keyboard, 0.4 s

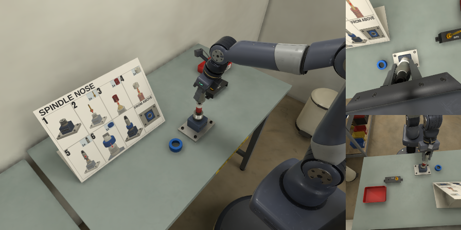R 104 609 677, -24 95 18, 60 0 80, 32. Base. Camera 800, 0 73 68, 100 0 0

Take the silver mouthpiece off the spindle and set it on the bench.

> r4 s1 x12
